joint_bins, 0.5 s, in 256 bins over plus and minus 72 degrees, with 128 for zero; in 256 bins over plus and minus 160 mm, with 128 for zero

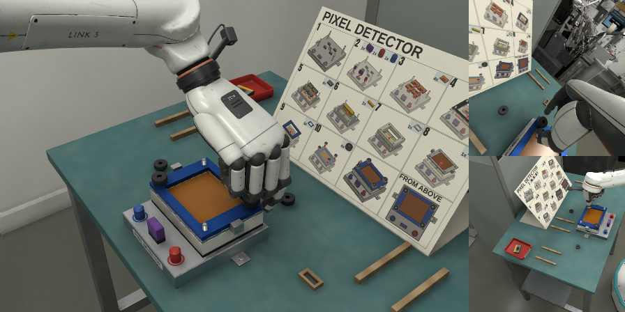R joints 2 3 104 -65 89 72, 542 -147 99, -1 0 -100, 1 -100 0, 21, tips 21 36 176, 21 97 178, 9 60 103, -14 57 93, -30 56 84. Torso joints 355. Base. Camera 68 -517 611, 61 52 -59, 64 -77 -2

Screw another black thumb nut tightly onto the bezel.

144 106 150 169 64 61 41 128 128 128 128 128 128 127 129 129 128 128 128 128 128 128 128 128 128 128
